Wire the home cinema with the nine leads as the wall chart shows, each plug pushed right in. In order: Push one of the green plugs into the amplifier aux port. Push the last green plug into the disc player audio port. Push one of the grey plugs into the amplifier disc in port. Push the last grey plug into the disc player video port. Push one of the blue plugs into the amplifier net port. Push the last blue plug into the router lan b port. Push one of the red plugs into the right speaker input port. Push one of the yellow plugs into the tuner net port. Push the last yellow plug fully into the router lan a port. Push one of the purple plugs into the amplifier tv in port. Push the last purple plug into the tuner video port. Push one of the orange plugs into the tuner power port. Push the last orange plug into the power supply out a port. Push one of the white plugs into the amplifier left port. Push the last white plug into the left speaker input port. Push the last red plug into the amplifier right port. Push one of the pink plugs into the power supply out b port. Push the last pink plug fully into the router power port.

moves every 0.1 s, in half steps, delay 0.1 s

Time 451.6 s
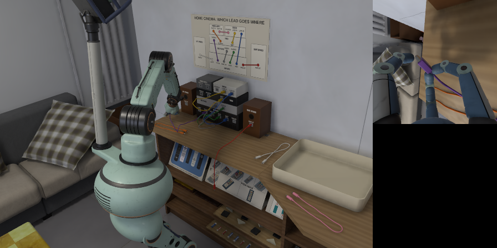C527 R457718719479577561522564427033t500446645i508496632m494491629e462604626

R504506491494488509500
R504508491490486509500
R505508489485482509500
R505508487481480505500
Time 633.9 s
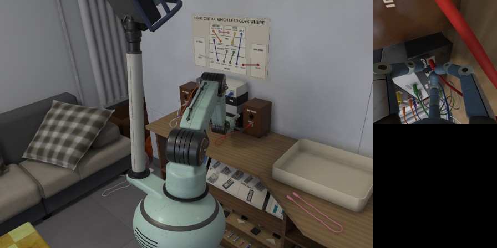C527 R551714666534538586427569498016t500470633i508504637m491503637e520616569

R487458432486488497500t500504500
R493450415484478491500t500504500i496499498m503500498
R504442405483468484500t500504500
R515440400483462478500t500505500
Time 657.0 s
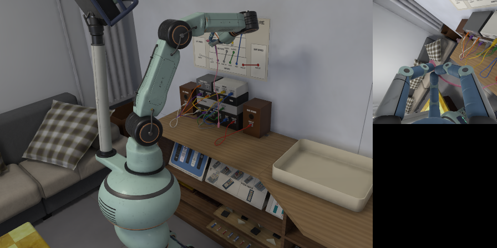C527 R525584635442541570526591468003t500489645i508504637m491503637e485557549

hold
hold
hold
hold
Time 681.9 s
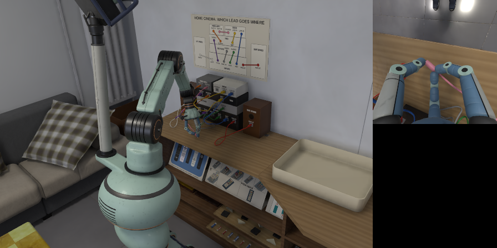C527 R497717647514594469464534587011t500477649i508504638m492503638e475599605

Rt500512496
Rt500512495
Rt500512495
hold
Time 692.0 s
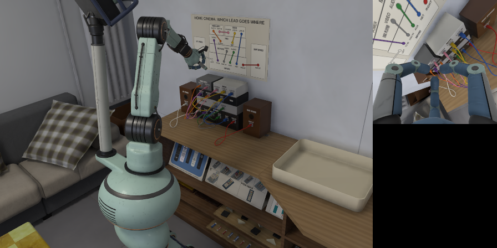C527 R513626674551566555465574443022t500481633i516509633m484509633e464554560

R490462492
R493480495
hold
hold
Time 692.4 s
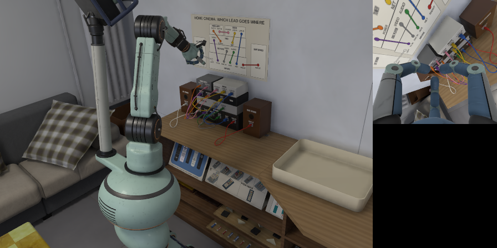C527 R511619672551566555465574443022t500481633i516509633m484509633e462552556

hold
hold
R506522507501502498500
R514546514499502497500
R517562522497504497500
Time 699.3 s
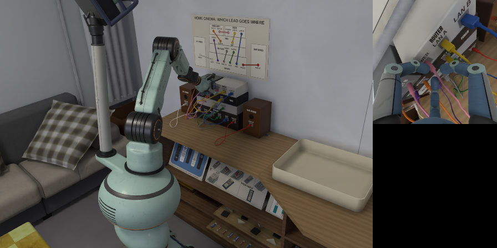C527 R529671689564563545468574441023t500480633i517510633m483510633e472580593

hold
hold
hold
hold
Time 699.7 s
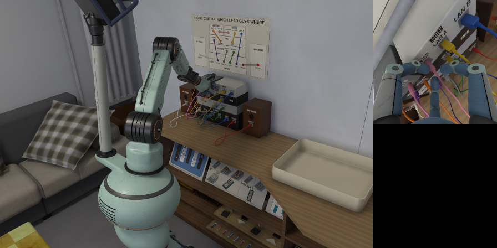C527 R529671690564563545468574441022t500481633i517510633m483510633e472580593

hold
hold
hold
R491488494
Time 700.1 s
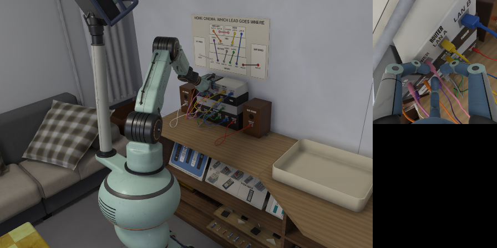C527 R529671690564563545468574441022t500481633i517510633m483510633e472580593

R483476489
R474460483
R470452477
R468444472
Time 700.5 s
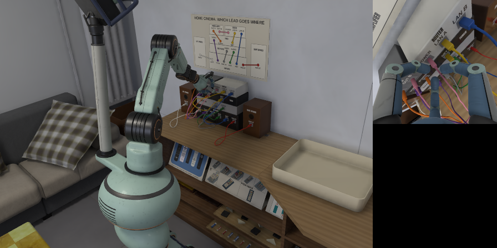C527 R525666687564563545468574441022t500481633i517510633m483510633e470576590

R469444470
R469442470
R472440469
R472440469
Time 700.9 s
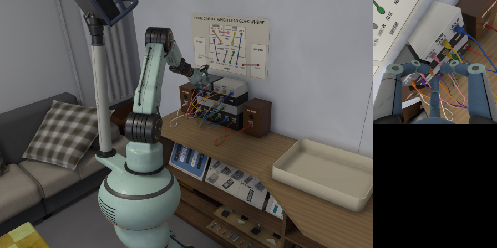C527 R518654681564563545468575442022t500481633i517510633m483510633e466567581

R472440469
R472440469
R471442471
R476446475
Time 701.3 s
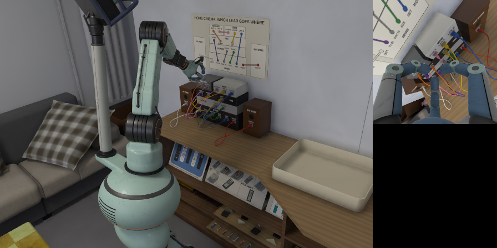C527 R512641674563563545468575441022t500481633i517510633m483510633e463559571

R480456479
R483466482
R486472486
R492484493
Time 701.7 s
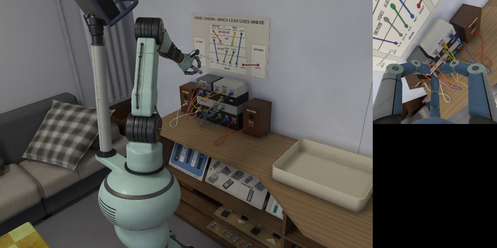C527 R507630669563563545468574441022t500481633i517510633m483510633e460554562

hold
hold
hold
hold
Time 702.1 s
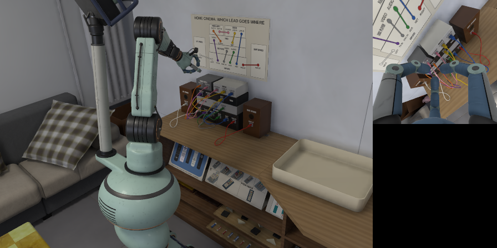C527 R506629668564563545468574441022t500481633i517510633m483510633e460554561

hold
hold
hold
hold
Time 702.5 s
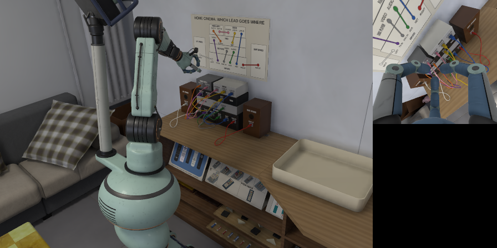C527 R506629668564563545468574441022t500481633i517510633m483510633e460554561

hold
hold
hold
hold
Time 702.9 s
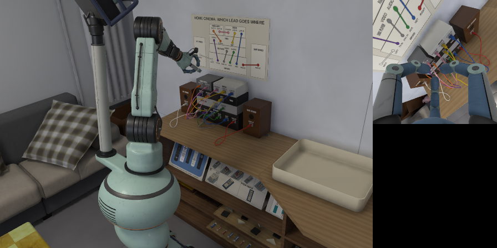C527 R506629669564563545468574441022t500481633i517510633m483510633e460554561

done
